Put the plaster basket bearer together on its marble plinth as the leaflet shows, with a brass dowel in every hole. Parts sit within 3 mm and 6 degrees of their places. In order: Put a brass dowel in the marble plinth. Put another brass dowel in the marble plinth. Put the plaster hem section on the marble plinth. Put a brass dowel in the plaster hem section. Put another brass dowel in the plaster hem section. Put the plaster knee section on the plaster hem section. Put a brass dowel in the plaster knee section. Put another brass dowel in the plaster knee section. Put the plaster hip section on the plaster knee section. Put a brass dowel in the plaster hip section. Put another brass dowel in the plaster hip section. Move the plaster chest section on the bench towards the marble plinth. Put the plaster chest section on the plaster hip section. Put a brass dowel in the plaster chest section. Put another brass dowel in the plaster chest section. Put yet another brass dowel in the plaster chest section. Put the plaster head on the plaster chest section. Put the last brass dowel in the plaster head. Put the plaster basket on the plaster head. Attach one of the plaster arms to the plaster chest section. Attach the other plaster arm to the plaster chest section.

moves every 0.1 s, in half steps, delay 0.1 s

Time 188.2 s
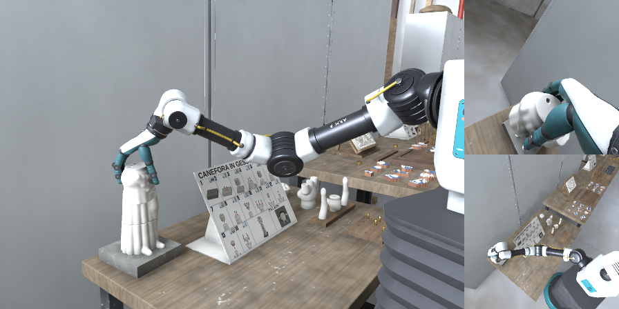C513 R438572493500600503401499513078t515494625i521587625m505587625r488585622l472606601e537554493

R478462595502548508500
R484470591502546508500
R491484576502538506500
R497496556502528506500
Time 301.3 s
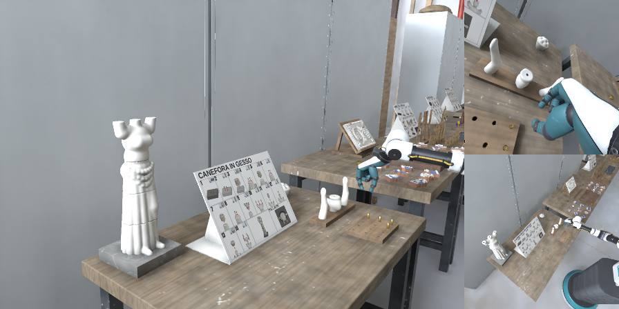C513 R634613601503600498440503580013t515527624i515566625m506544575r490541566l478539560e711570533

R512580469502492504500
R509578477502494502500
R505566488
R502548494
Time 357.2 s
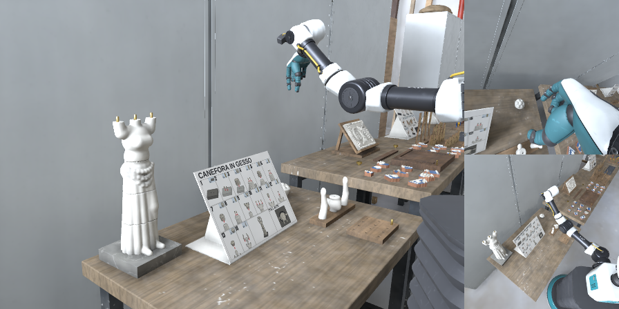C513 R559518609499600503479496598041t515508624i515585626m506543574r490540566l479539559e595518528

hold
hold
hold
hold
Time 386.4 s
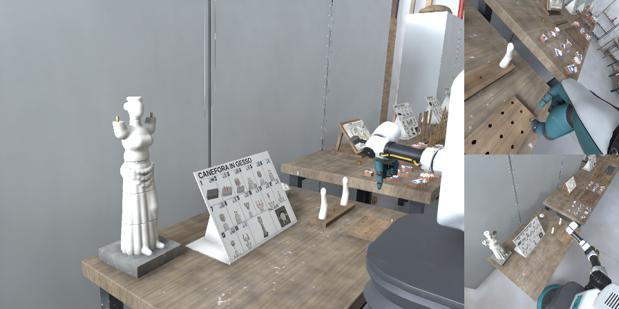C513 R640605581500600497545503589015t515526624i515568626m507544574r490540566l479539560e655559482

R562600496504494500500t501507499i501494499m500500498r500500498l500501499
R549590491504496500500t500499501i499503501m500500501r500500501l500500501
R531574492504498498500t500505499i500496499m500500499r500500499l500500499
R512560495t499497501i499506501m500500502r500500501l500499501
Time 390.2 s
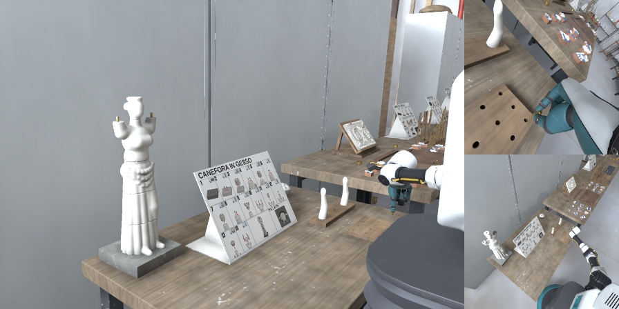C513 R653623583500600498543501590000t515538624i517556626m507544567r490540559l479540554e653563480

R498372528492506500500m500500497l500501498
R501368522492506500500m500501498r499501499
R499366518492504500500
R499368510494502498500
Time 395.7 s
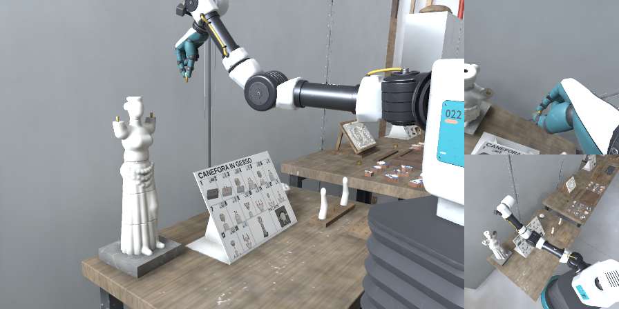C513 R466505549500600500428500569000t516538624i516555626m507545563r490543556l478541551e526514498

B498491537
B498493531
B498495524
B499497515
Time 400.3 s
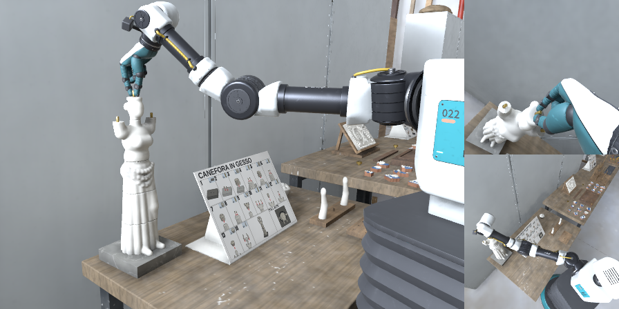C513 R432517521500600500417500556000t515536625i516557626m507545563r490543556l478541551e510517481

R512460507t500476500i499524500l500499503
R517482517500502500500t500468500i499530500m500499508r500498507l501498506
R528506534500504500500t501469500i500531499
R537522544500504500500t501478499i501522498m500500506r500499504l500500503
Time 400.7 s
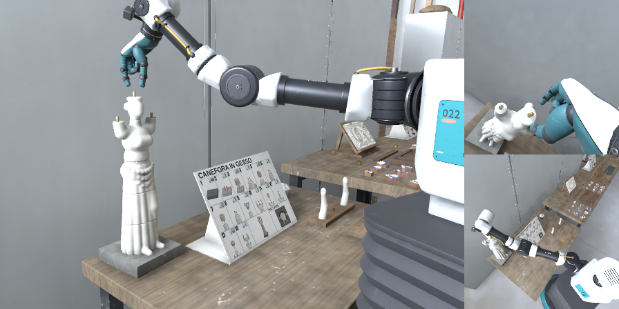C513 R433511523500600499418500557034t515514625i515581626m507543567r490541560l478540554e510510479

R545524547500504500500t501486498i501513498r500500502l500500502
R545516543500506500500t500492499i500507499m499500503r500500502l500500502
R532506526r500500502
Rm500500501
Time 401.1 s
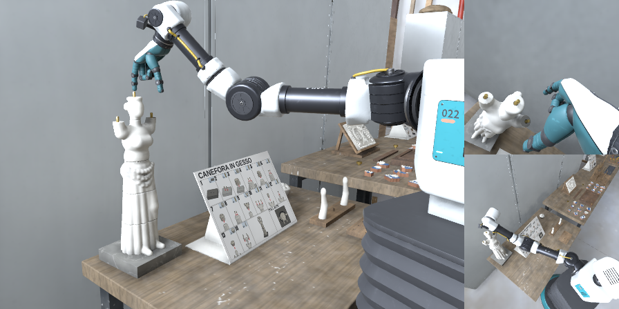C513 R440516532500600500420500560069t516490623i515604624m506543574r490540564l479539558e514519490

hold
hold
hold
hold
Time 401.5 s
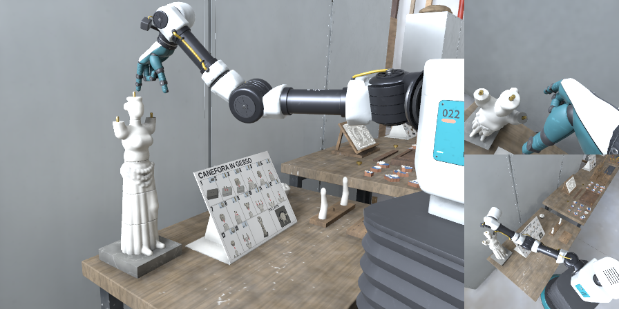C513 R442516533500600500420500560072t515488623i515606624m506543574r490540566l479539559e515520492

hold
hold
R504498500
hold
hold
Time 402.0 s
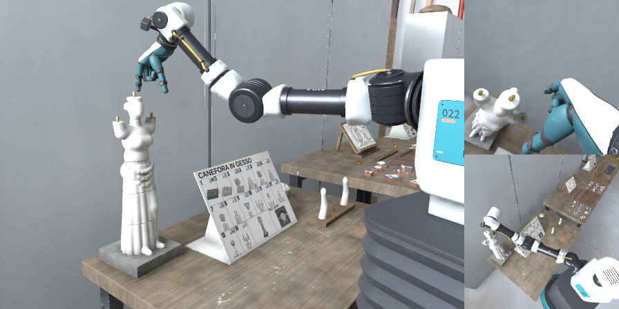C513 R442516533500600500420500560072t515487623i515606624m506543574r490540566l479539559e515520492

R504496498
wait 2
B498499500
B494498499
B489496498
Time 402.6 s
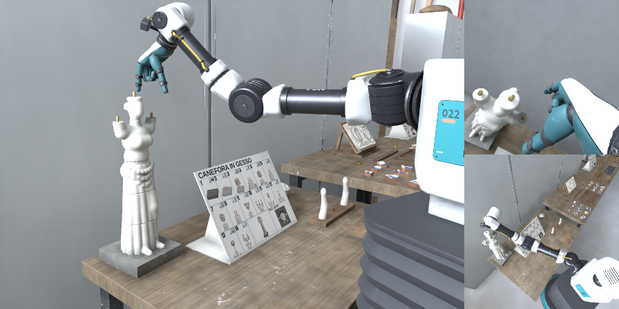C513 R442516534500600500420500560072t515487623i515606624m506543574r490540566l479539559e516520493

B485494497
R510496503 B481492496
B477491495
B473489494
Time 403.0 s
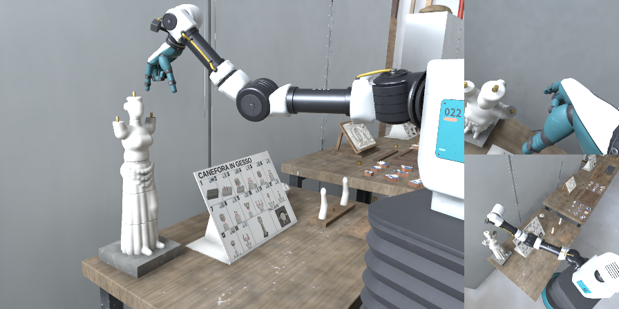C513 R448516542500600500421500561072t515487623i515606624m506543574r490540566l479539559e521520499

B470488494
B466487493
B463485492
B460484492
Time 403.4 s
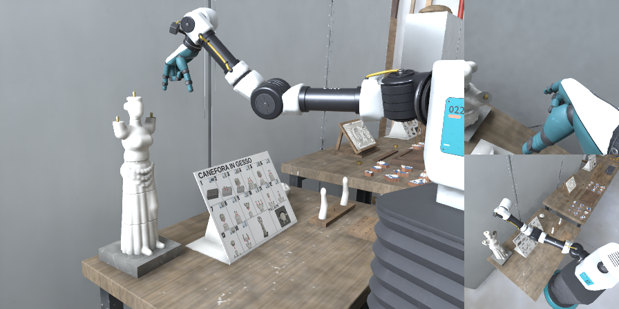C513 R460516557500600500422500563072t515487623i515606624m506543574r490540566l479539559e531520512

B457483492
B455482491
B454482490
B452481490
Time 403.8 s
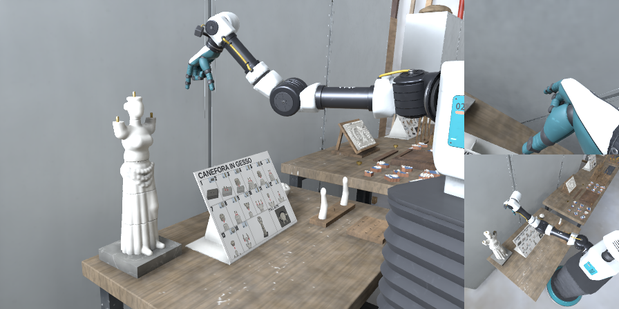C513 R476516578500600500424500565072t515487623i515606624m506543574r490540566l479539559e545520530

B450480490
B450480490
B450481490
B449480490
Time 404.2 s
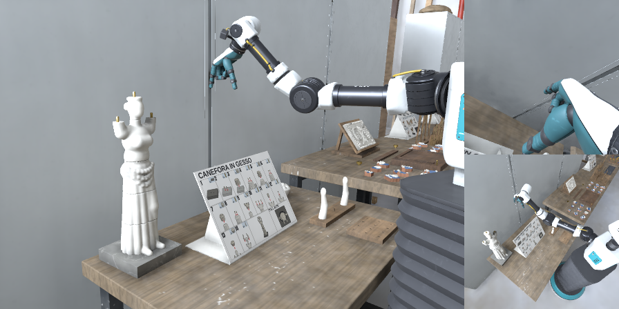C513 R495516601500600499426500567072t515487623i515606624m506543574r490540566l479539559e563520551

B449480490
B450480490
B452481490
B453482490
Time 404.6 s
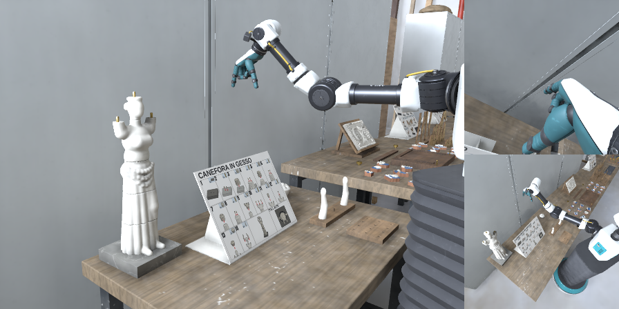C513 R516516623500600499428500569072t515487623i515606624m506543574r490540566l479539559e582520571

B455483491
B458483492
B460484492
B462485492
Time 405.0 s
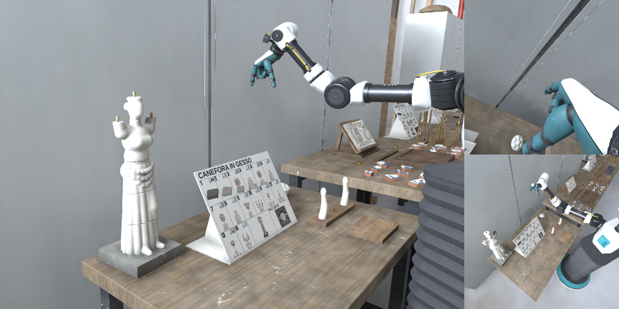C513 R535516642500600499430500571072t515487623i515606624m506543574r490540566l479539559e599520589

B466486493
B469488494
B472489494
B476491495
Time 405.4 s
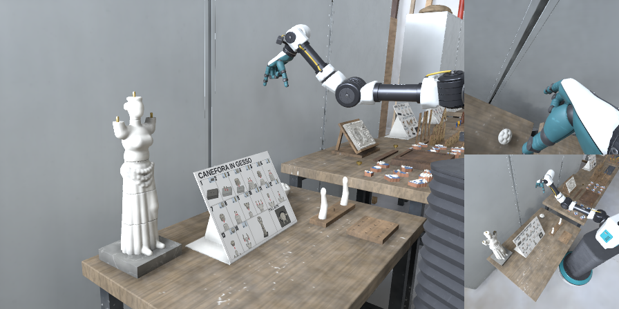C513 R549516657500600499431500573072t515487623i515606624m506543574r490540566l479539559e613520602

B481492496
B485494497
B489496498
B493497499
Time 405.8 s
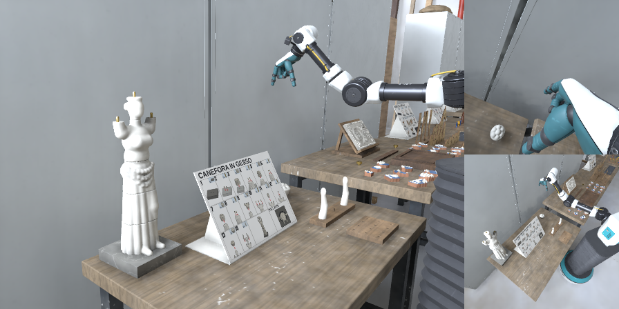C513 R557516664500600499432500573072t515487623i515606624m506543574r490540566l479539559e621520610

hold
hold
hold
hold
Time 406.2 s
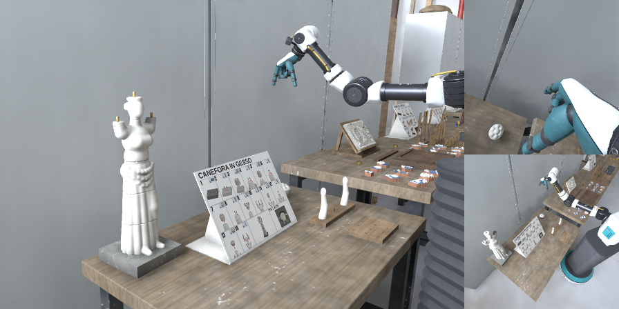C513 R558516665500600499432500573072t515487623i515606624m506543574r490540566l479539559e623520612

hold
hold
hold
hold
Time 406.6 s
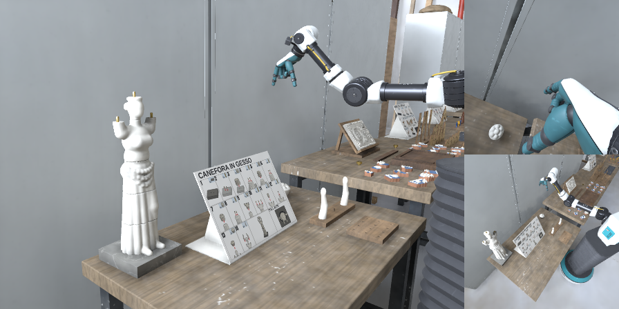C513 R558516665500600499432500573072t515487623i515606624m506543574r490540566l479539559e623520612

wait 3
R498524502500502498500
R492554506498504496500
R485586509498506494500
R485606513498508494500
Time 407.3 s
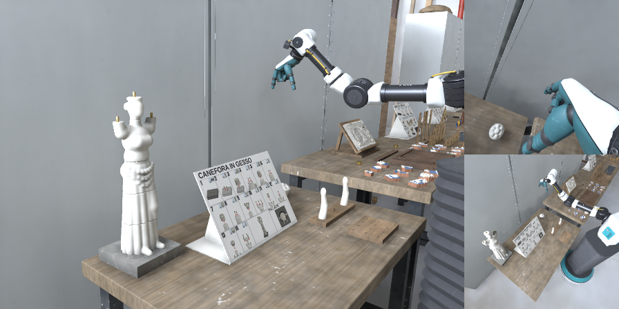C513 R556522666502600499433502574072t515487623i515606624m506543574r490540566l479539559e624522613

R487620513498508496500
R489628513500508496500
R493628512500508498500
R496630508500506500500
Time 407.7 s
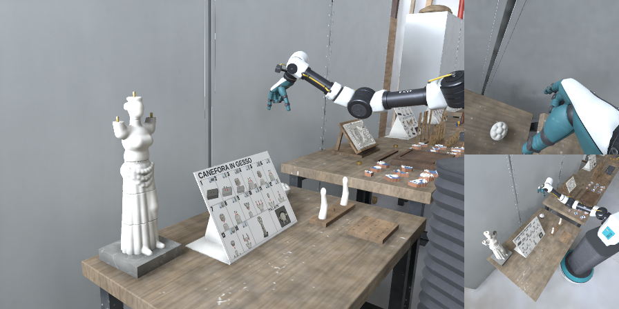C513 R553543669505600498437505577072t515487623i515606624m506543574r490540566l479539559e630532617

R502630504
R506632500
R512632499502498502500
R518632495502496504500
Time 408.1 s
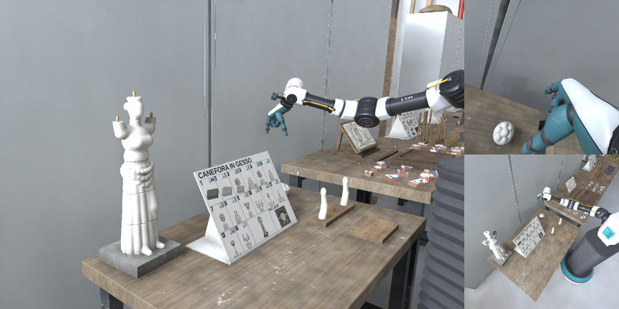C513 R552574671506600498440505579072t515487623i515606624m506543574r490540566l479539559e638542621

R525628491502494506500
R529628488502492506500
R531618488502492506500
R531606486502492506500
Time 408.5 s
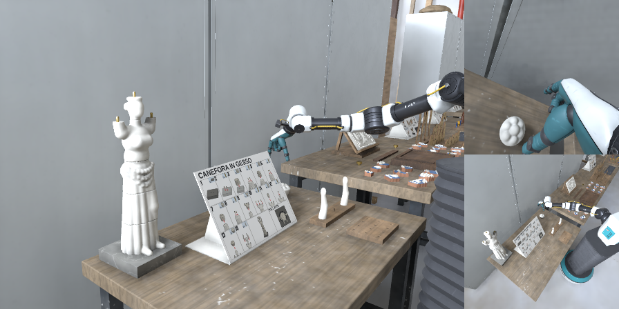C513 R556602670503600499436503577072t515487623i515606624m506543574r490540566l479539559e648550623

R525582489502494506500
R514556493
R506530494
hold
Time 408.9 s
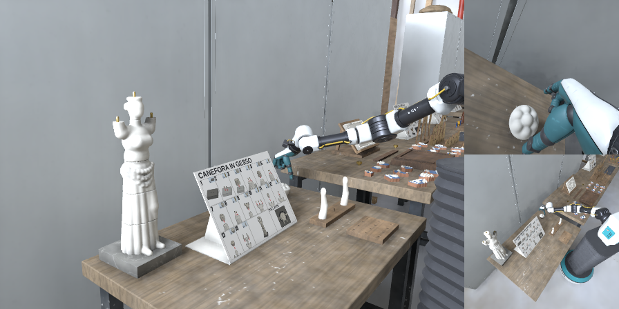C513 R560621668500600500433500574072t515487623i515606624m506543574r490540566l479539559e653558622

hold
hold
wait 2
R502492498
hold
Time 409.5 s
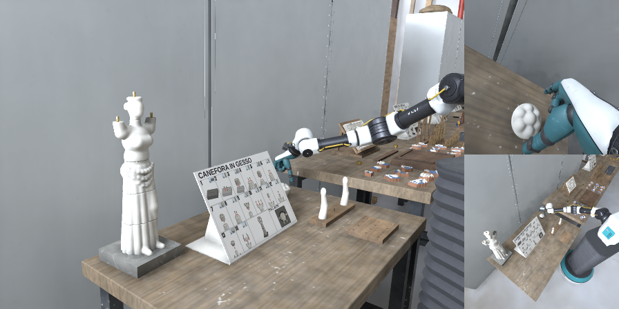C513 R560622668500600500433500574072t515487623i515606624m506543574r490540566l479539559e652559621

R502494498
hold
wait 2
R502498496
R506510494500504500500
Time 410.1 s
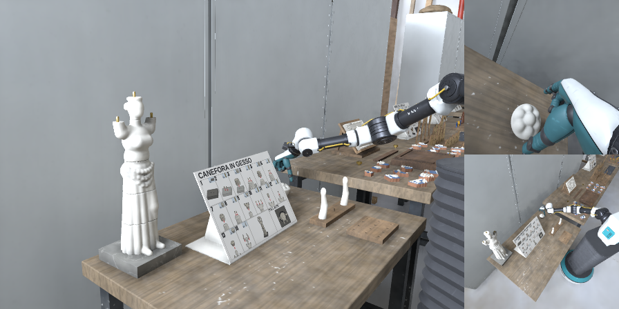C513 R560622668500600500433500574072t515487623i515606624m506543574r490540566l479539559e652559621

R508528493500508500500
R508544493
R506552494
R504548496500502500500
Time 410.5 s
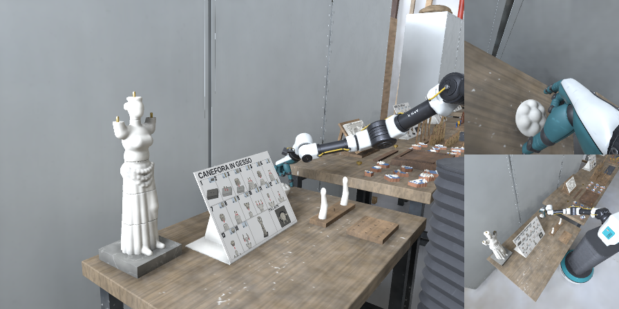C513 R561629667500600500436500577072t515487623i515606624m506543574r490540566l479539559e651562617

R502538496
R502520496
hold
hold
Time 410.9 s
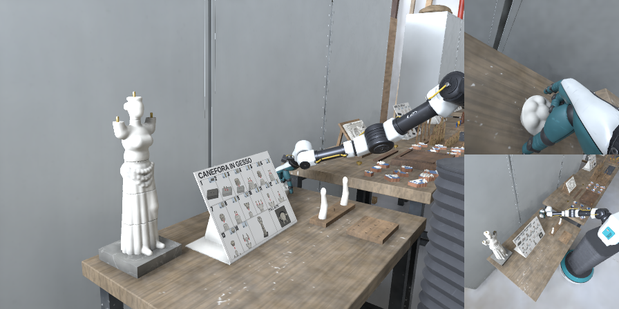C513 R561635667500600500436500577072t515487623i515606624m507543573r490540566l479539559e646565611

hold
Rm499500503
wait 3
Rt500510502i500491502
Rm501500502
Rt500509501i500491501
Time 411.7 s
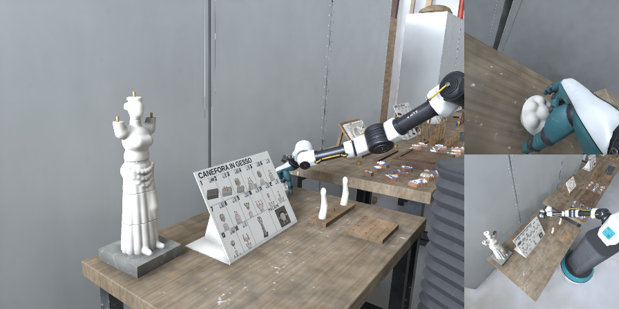C513 R561635667500600500436500577065t515492624i515601625m506543573r490540566l479539559e646565610

Rt500505500i500495500
Rt500504500i500496500
Rt500505500i500495500
Rt500505500i500495500
Rt499500500i500496500
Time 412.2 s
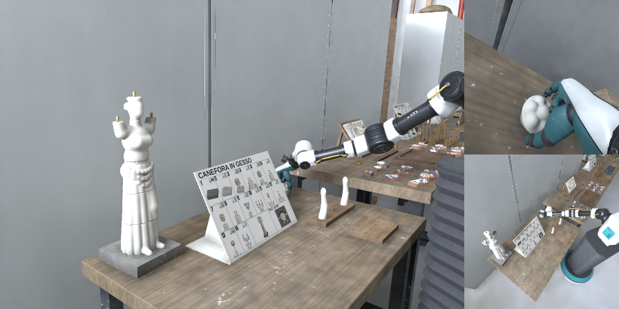C513 R561635667500600500436500577052t516500624i515591626m507543573r490540566l479539559e646565611

Ri500496500
Ri500495500
Rt500501500i500499500
Rt500511501i500492500m499500500r500500499l500500499
Rt501520501i501484500m500500498r500500497l500500497
Rt501524500i501478499m500500497l501500497
Rm500500497r500500497
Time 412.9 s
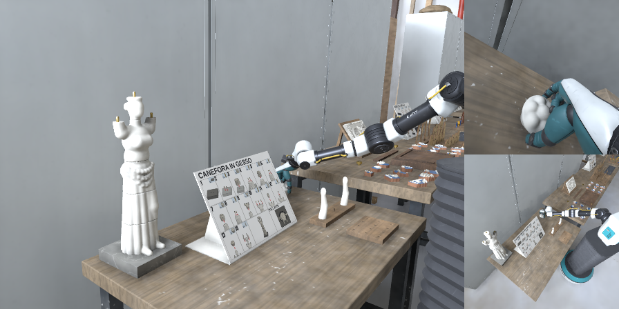C513 R561636667500600500436500577049t515501625i515586625m506544572r490540565l478539558e646565610

Rt501524499i502479498m500500497r500500497l501501498
Ri502478498m500500497l500500498
Rm500500497r500500497l500500498
Rm500500497r500500497l500500498
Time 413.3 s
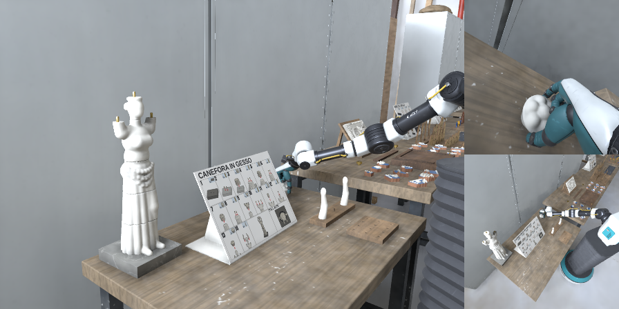C513 R561636667500600500436500577047t515503625i515586626m506544567r490540561l479540555e646565610

hold
Rm500501497r500501498l500501498
hold
R504484496
R502462498r499501499l500501499
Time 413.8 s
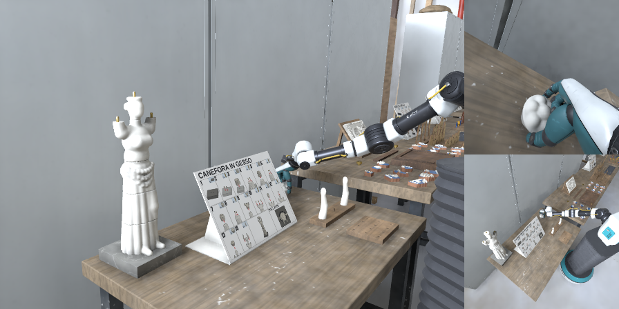C513 R561636667500600500436500577047t515503625i515586626m506544563r490541558l479541552e645565610

R492430506500502500500
R481404511500506496500
R475386513498510494500r500501499
R473378514498512494500
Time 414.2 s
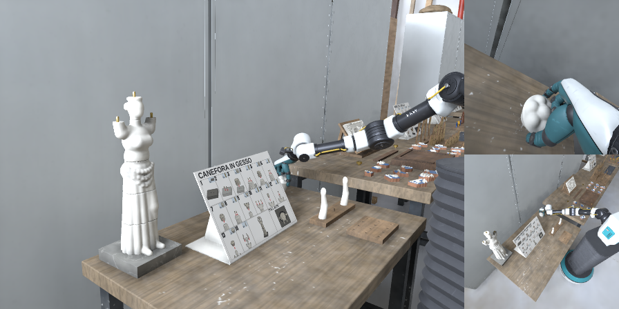C513 R559625668501600500438501578048t515503625i515586626m506545563r490541557l478542551e647561615

R475372515498510494500
R481372511498510494500
R486370505498508496500
R490366503498506498500
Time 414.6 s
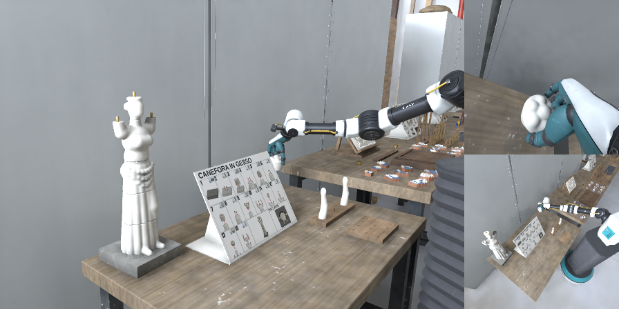C513 R553601671505600498444505583048t515503625i515586626m506545563r490542556l478542551e638551615

R496368500500504498500
R498368498
R502370494
R506372492
